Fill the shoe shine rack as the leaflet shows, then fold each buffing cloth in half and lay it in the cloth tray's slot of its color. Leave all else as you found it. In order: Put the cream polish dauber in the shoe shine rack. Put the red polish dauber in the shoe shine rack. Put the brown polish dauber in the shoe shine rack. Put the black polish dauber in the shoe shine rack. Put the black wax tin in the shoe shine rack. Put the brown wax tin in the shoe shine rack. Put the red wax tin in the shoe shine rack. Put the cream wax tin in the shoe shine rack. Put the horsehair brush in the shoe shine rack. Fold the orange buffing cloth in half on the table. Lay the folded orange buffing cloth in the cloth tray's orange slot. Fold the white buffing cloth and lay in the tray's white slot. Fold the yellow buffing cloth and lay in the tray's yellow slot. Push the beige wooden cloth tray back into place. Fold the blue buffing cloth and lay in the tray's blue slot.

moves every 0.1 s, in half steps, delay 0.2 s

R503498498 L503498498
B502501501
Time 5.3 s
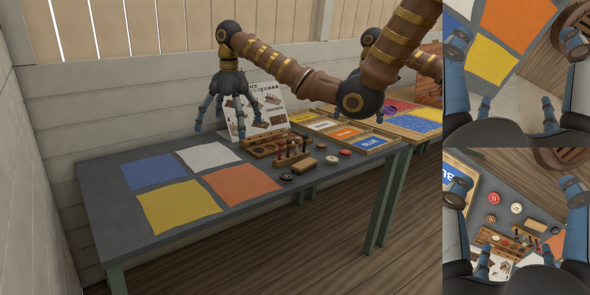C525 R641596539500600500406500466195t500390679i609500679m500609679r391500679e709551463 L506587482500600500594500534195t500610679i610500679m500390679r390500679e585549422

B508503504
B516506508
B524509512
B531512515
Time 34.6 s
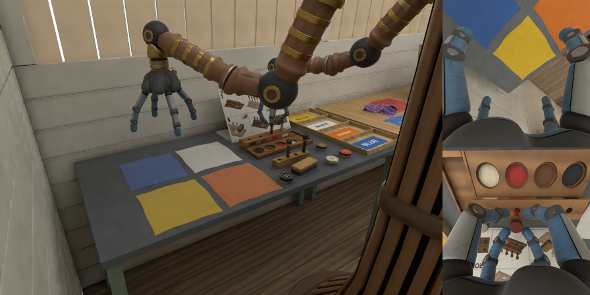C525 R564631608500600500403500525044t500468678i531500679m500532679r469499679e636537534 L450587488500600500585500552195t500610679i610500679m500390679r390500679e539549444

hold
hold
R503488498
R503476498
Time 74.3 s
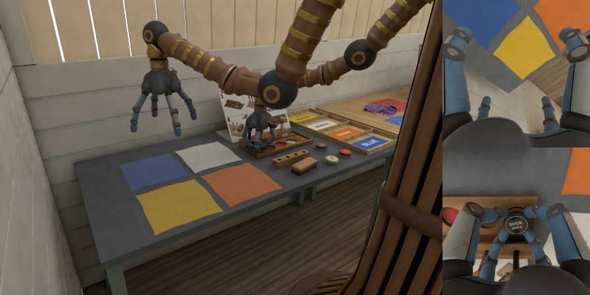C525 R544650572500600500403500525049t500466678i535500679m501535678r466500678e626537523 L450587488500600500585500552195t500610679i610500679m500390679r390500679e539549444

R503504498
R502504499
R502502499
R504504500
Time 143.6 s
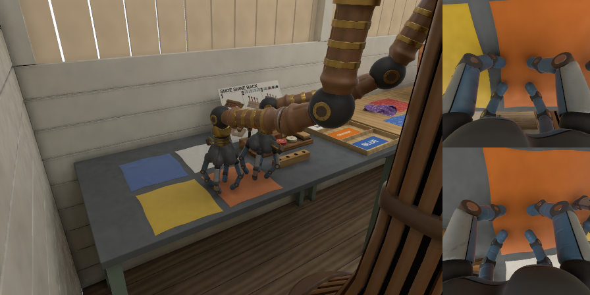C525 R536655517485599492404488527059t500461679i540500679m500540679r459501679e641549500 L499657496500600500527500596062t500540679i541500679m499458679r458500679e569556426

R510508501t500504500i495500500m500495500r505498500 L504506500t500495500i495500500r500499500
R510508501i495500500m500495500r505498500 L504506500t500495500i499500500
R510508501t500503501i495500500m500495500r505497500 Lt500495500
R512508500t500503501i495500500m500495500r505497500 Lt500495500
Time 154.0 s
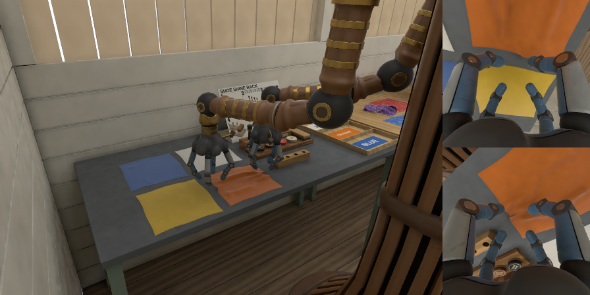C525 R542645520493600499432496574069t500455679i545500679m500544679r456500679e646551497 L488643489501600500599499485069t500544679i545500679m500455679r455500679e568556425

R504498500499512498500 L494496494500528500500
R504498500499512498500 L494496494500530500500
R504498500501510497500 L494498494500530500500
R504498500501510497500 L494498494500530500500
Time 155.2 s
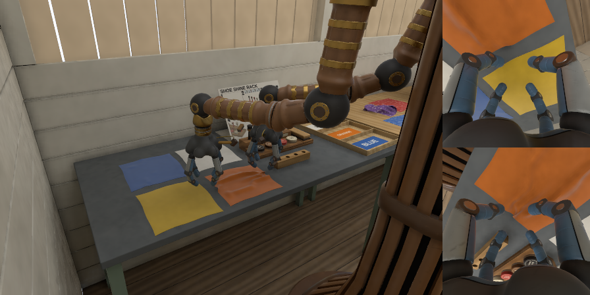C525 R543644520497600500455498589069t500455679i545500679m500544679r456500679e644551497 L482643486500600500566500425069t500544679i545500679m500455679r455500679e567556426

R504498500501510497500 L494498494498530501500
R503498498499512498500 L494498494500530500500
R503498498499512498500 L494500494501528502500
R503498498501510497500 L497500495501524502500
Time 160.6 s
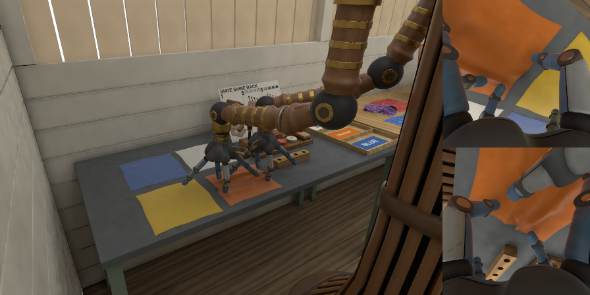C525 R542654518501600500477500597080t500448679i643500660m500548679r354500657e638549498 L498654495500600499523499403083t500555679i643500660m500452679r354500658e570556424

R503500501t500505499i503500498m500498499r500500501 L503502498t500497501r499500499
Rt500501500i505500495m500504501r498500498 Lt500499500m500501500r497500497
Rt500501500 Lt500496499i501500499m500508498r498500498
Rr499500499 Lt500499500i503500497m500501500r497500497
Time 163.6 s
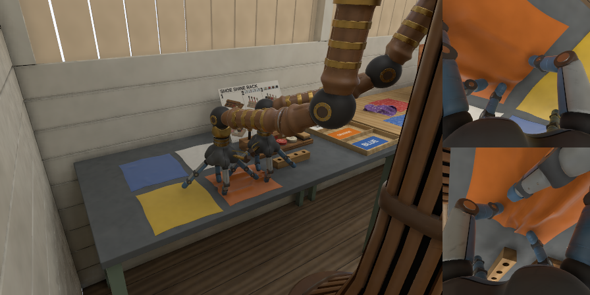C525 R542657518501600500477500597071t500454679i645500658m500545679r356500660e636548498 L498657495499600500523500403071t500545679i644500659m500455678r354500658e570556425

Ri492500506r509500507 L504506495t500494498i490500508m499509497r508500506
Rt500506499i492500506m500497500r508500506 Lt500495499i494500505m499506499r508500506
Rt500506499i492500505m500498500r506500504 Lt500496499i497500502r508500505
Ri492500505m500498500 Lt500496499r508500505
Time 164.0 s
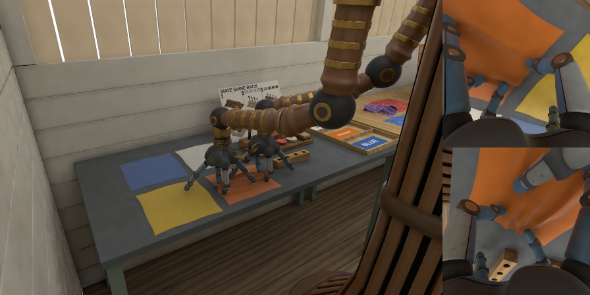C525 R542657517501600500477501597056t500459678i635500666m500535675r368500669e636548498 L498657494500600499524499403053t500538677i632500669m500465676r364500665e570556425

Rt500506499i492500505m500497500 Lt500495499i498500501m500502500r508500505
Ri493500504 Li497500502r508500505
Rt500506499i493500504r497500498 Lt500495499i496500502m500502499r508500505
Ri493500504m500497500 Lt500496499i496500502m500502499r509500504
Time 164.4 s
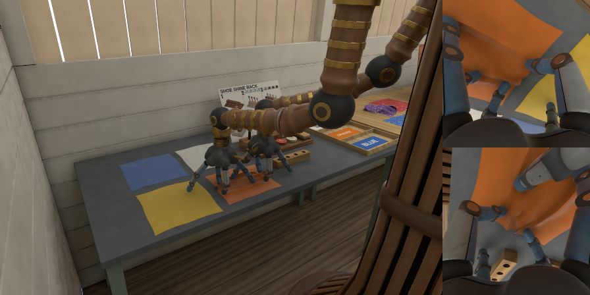C525 R542657517501600499477501597050t500462678i626500672m500532676r375500673e636548498 L498657494500600499523499403048t500536677i629500671m500468676r374500672e570556425

Rt500506499i494500503 Lt500496500m500502500r508500504
Ri494500503 Li496500502
Rt500506498m500497499 Li495500502m500502500
Lt500496499i495500502m500503500
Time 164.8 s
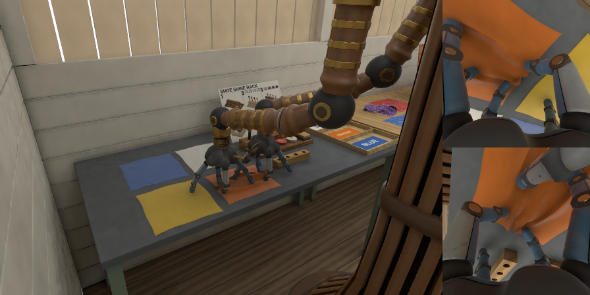C525 R542657517501600499477501597045t500465677i618500675m500530676r375500673e636548498 L498657494500600498524499403045t500534677i624500673m500469675r383500676e570556425

R502502503t500505499 Lt500495499i496500502
Rm500498500 Li495500502
R501502502 Lt500495499m500502500
Rt500503499m500498500 Lt500495499m500502499
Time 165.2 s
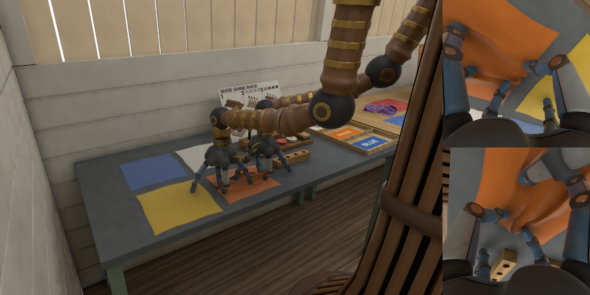C525 R542657518501600500477500597039t500469677i616500677m500528675r374500673e636548498 L498657494500600498523498403041t500532677i619500676m500472676r384500677e570556425

Lm500503499
Rt500504500m500498500 Lt500496499
L501504502
Rt500504499 Lt500496499
Rt500505499m500498500 Lm500501500
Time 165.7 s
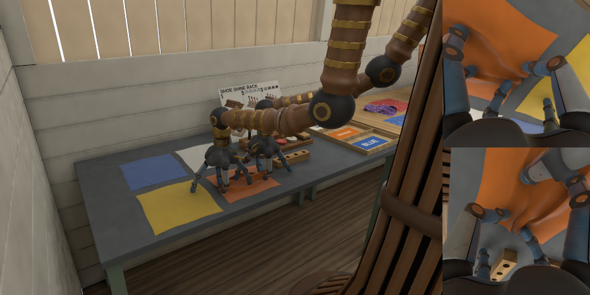C525 R542657518501600500477501597036t500470677i616500677m500525675r374500673e636548498 L498657494500600499524499403035t500530677i616500677m500475675r384500677e569556425

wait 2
Rt500505498m500498499 Lt500496499m500501500
Rm500498499
hold
Lm500501500
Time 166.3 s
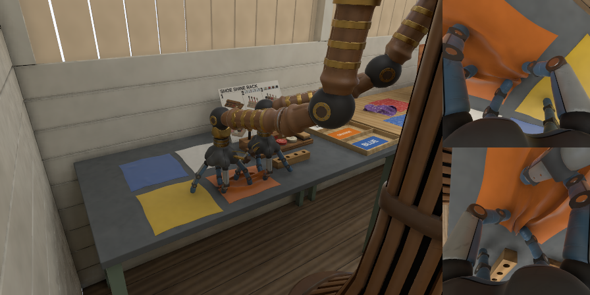C525 R542657518501600500477501597030t500473676i616500677m500523675r374500673e636548499 L498657494500600498524498403034t500529677i616500677m500476675r384500677e569556425

Rt500504499m500497499 Lt500494498m500503499
Rt500506498m500494498 L501502502t500492497m500506497
Rt500507498 Lt500492497m500507497
R503500501t500506498m500495498 L503500501
R503498501t500504499m500496499 L503498501t500497499m500504499
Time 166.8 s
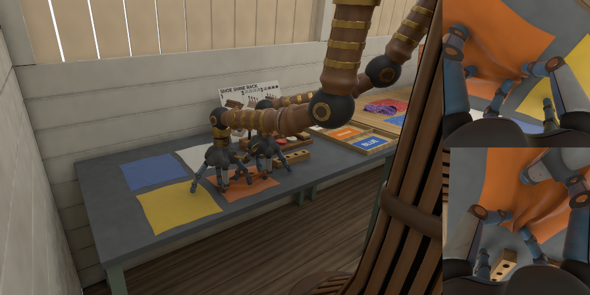C525 R542657518501600500477500597022t500477675i616500677m500519673r374500673e636548498 L498657495500600499524499403024t500523675i616500677m500479673r384500677e569556425

Lt500498500
Rt500502500m500497500 Lt500498500m500502500
Rt500502500 Lt500498500m500502500
Rt500503500m500498499 Lt500498500m500502500
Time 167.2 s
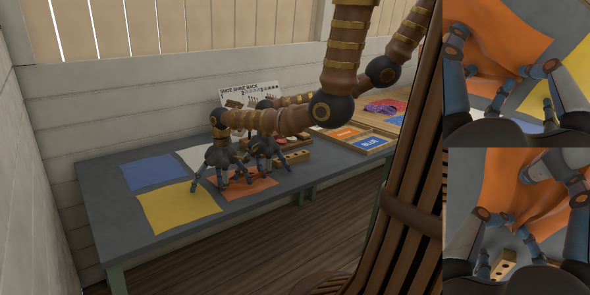C525 R542657518501600500477500597012t500482674i616500677m500514672r374500673e636548498 L498657495500600499523499403015t500519674i616501677m500484672r384500677e570556425

Rm500497499 Lt500498500m500503500
Rt500502499 Lt500498500
Rt500502500 Lt500498499m500503499
Rm500498500 Lt500497499m500503499
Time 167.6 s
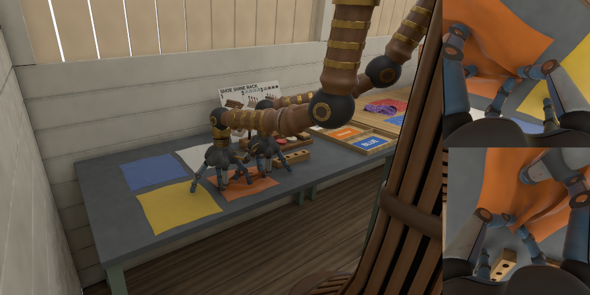C525 R542657518501600500477500597007t500485674i616500677m500512672r374500673e636548498 L498657495500600499523499403011t500517674i616500677m500486672r384500677e570556425

Rt500502500
Rt500502499m500497499 Lt500498500
Rt500503499 L502498499m500502499
Rm500497499 Lt500499500
Lt500498500m500502500
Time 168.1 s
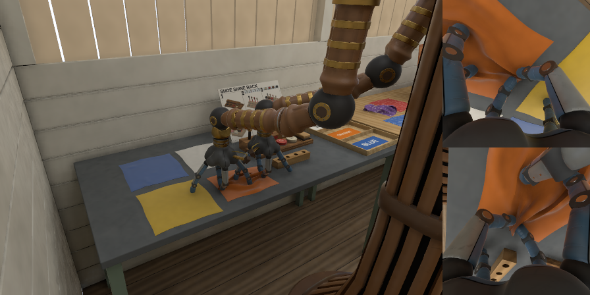C525 R542657518501600500477500597003t500487674i616500677m500510672r374500673e636548498 L498657495500600499523499403006t500514674i616500677m500488672r384500677e570556425

Lm500502500
Rt500503499m500497499 Lm500503500
Lt500498499m500503499
Lt500497499m500504498
Rt500504498m500496498
Rt500506497m500493496 Lt500495498i501500500m500506497
Rt500510494i501500500m500487492 Lt500491495m500512492r499500500
Rt500511494m500486491 Lt500490495i499500500m500513492
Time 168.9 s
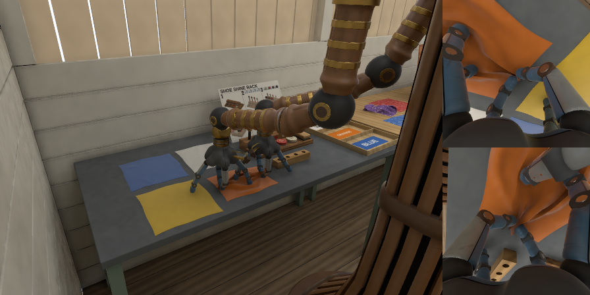C525 R542657518501600500477500597002t500488675i616500677m500509672r374500673e636548498 L498657495500600499524499403001t500512674i617500676m500491672r384500677e570556425

Ri500500501 Lt500491495m500513492r501500500
Ri499500500m501486491 Lt500491494
Lt500490494m500514491
Rt500511493
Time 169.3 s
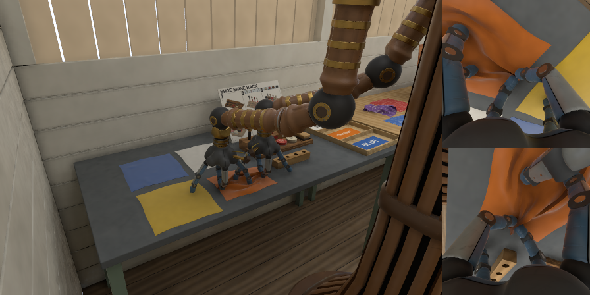C525 R542657518501600500477500597000t500489675i616500677m499509673r374500673e636548498 L498657495500600499524499403000t500510674i616500676m500491672r385500677e570556425

Rm501485490
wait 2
R504496500 L503498498
R504494500 L503494498
R503490498 L502490499
R503486498 L502486499m500514491
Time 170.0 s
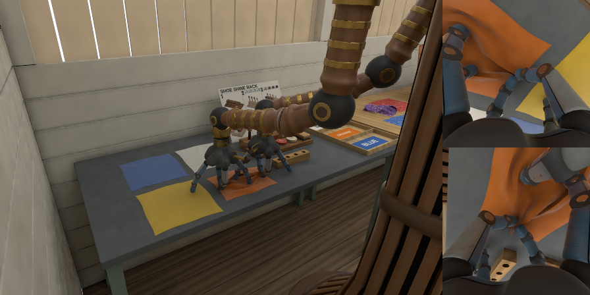C525 R542657518501600500477500597000t500489675i616500676m499509673r374500673e637548498 L498657495500600499524499403000t500510674i616500676m500492672r385500677e570556425

R503484498 L502484499
R503482498 L502482499
R503482501 L502482499t500492495m500511493
R501482502 L503480501
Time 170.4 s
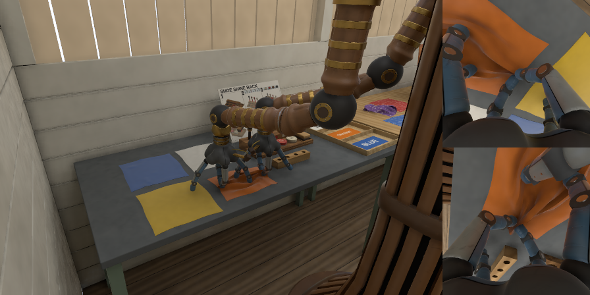C525 R542654518501600500477500597000t500489675i616500676m499509673r374500673e638549498 L498654494500600499523499403000t500508673i616500676m500495671r385500677e571556424

R502482499 L501480502
R502480499 L501482502t500491494m500512492
R502480499 L502482499t500490494
R502482499 L502482499i500500501
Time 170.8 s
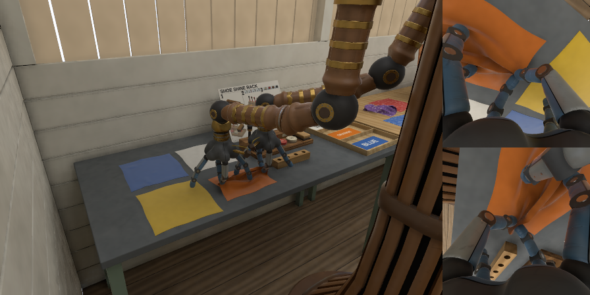C525 R542650518501600500477500597000t500489675i616500676m499509673r374500673e640549497 L498650495500600499523499403000t500509674i616500676m500495671r385500677e571556423

R502486499 L502484499
R502502499 L502502499t500503505i530500481m500492508r469500480
hold
Lt500501503m500494506
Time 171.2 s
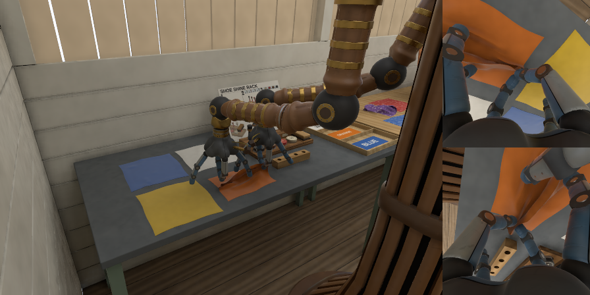C525 R542647518501600500477500597000t500489675i616500676m500509673r374500673e640549497 L498647495499600499523500403000t500509675i617500677m500494672r384500677e571556423

Lt500496501m500502502
L504498500t500495500m500504500
R504500500 Lt500506500m500496500
R504502500 L505500502t500514500m500489499
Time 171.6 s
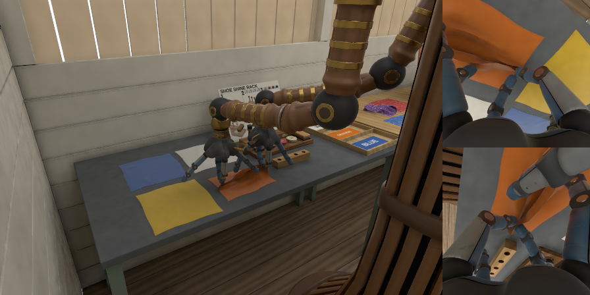C525 R542648518501600500477500597000t500489675i616500676m500509672r374500673e640549497 L498649495500600499524499403000t500509679i645500658m500489679r355500658e571556423

R502506499 L505504502t500518500m500484500
R502508499 L506506503t500517500m500482501
R502510499 L507508505m500487501
R502514499 L507512505
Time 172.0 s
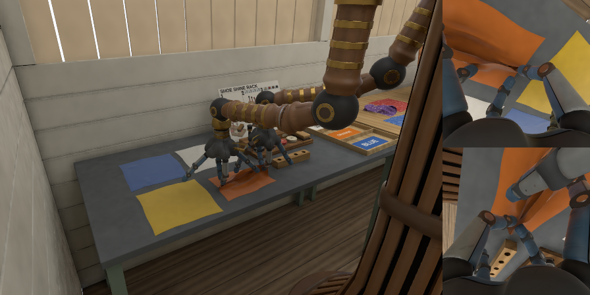C525 R542649518501600500477500597000t500489675i616500676m500509672r374500673e639549497 L499649495500600499523499403025t500523679i646500658m500478678r354500657e571556423

R503516501 L505514502
R503516501 L504514500
R502514499 L503514498
R502510499 L502512499
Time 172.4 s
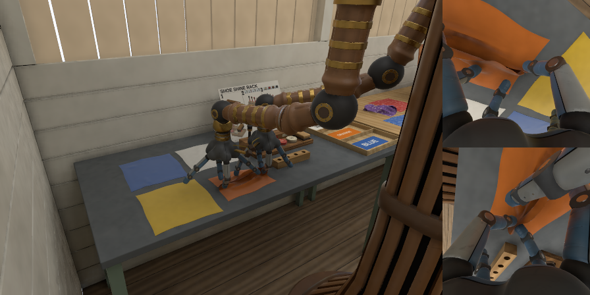C525 R542653518501600500477500597000t500489675i616500676m500509672r374500673e638549498 L500653496500600499523499403043t500531679i646500658m500468679r354500657e571556424

R503508498 L502510499
R503506498 L502506499
R504504500 L502502499
R503502501
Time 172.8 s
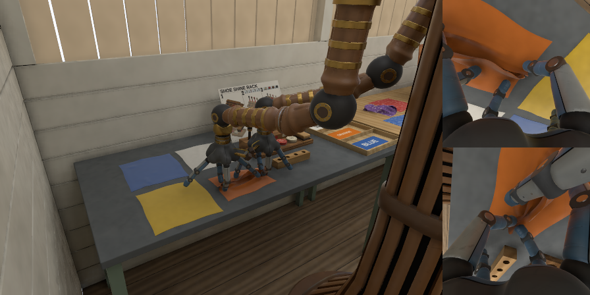C525 R542655518501600500477500597000t500489675i616500676m500509672r374500673e637548498 L500656496500600499523499403043t500531679i646500658m500468679r354500657e570556425

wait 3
Rt500510493i501500500m500486491r496500497
Rt500503498i510500495m500495497r495500496
Rt500493502i522500488m500508503r486500490
Rt500487504i522500487m500516506r478500483
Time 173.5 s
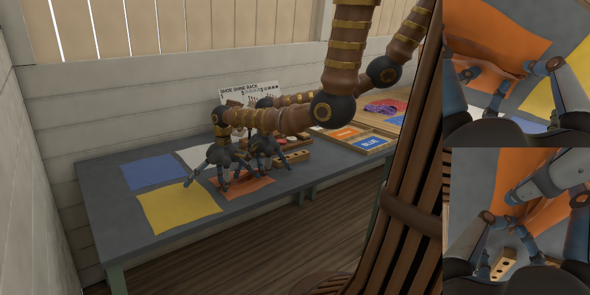C525 R542656518501600500477500597001t500488675i621500674m500509673r374500673e637548498 L499656496500600499523499403043t500531679i646500658m500468679r354500657e570556425

Rt500487504i516500489m500517507r481500485
Rt500493502i511500491r491500492
Rm500504502
Rm500501500r499500499
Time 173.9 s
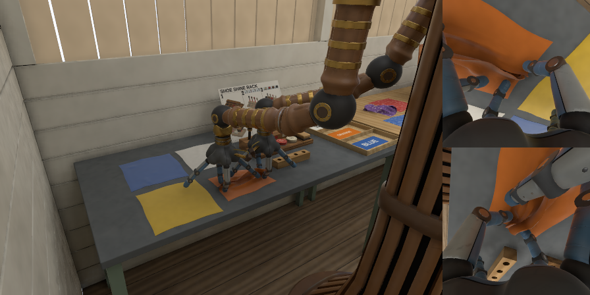C525 R542656518501600500477500597030t500475679i643500660m500525679r355500658e637548498 L499656496500600499523499403043t500531679i646500658m500468679r354500657e570556425

Rr499500499
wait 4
R503502498 L503502501
R503504498
R502504499 L502502499
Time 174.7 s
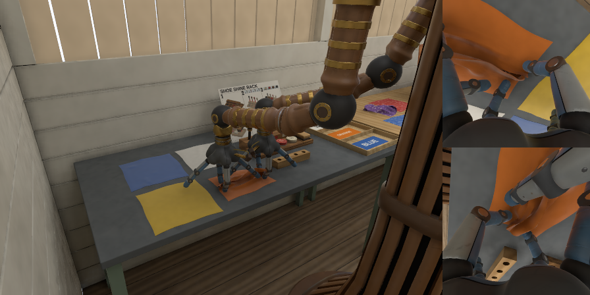C525 R542656518501600500477500597030t500475679i646500658m500525679r354500657e637548498 L500656496500600499524499403043t500531679i646500658m500468679r354500657e570556425

L503504498
R504504500 L503504498
hold
hold
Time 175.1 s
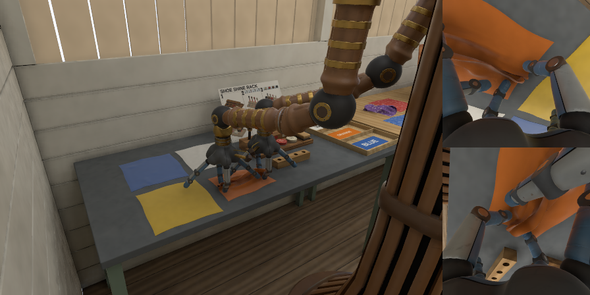C525 R542657518501600501477500597030t500475679i646500658m500525678r354500657e637548498 L500656496499600499523500403043t500532679i646500658m500468679r354500657e570556425

hold
hold
R502498499 L502498499
Rm501500501
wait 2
Rm501501501
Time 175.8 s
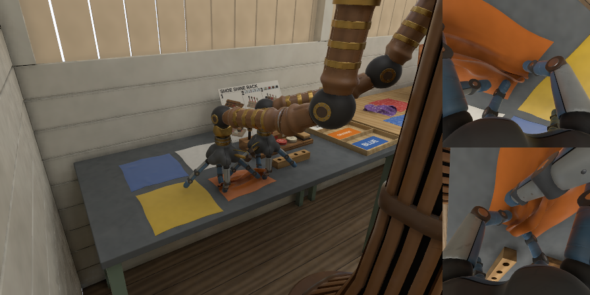C525 R542656518501600500477500597029t500475679i646500658m500524679r354500657e637548498 L499656496500600499523499403043t500532679i646500658m500468679r354500657e570556425

R502498499
hold
Lt500501500
hold
Rm501501500
Rt500494500m501508500 Lt500507500m500494500
Rt500489500m501515500 Lt500514499m500486499
Rt500484500m500520500 Lt500521499m500480499
Rt500483500m500518500 Lt500518500m500481500
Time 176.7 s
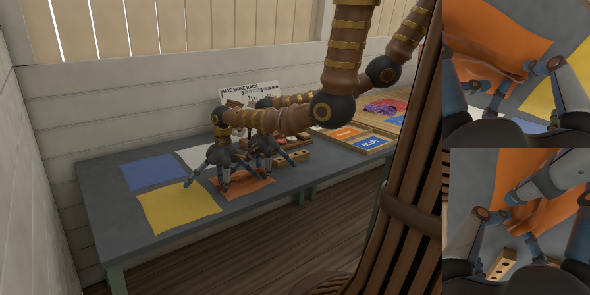C525 R541656518501600500477500597041t500469679i646500658m501531679r354500657e636548498 L499656496500600499523499403055t500539679i646500658m500463679r354500657e570556425

Rt500483500m499516500 Lt500515501m500483501
Rt500483500m499516500 Lt500511501m500487501
Rt500483500m500517500 Lm500490500
Rt500483500m500518500 Lt500503500m500491500
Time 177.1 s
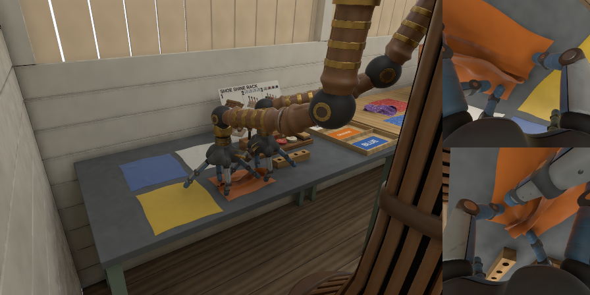C525 R541656518501600500477500597079t500450679i646500658m500549679r354500657e636548498 L499656496500600499523499403094t500558679i646500658m500445679r354500657e570556425

Rt500483500m500518500 Lm500493500
Rt500483500m500518500
Rt500488500m500513500
Rm500510500
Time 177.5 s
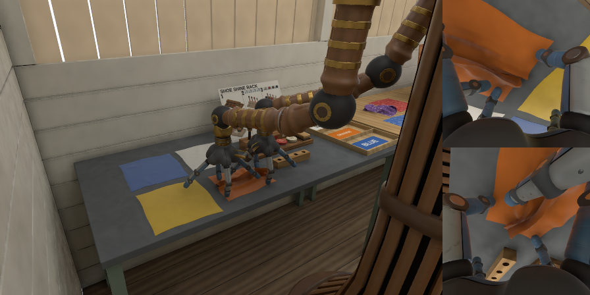C525 R541656518501600500477500597122t500428679i646500658m500570679r354500657e636548498 L499656496500600499523499403107t500563679i646500658m500436679r354500657e570556425

Rm500504500 Lt500497499i499500501m500503500r501500501
Lt500493499i496500504m500509499r504500504
Lt500490498i493500506m500515498r507500506
Rm500499500 Lt500503501i501500499m500500501r499500499
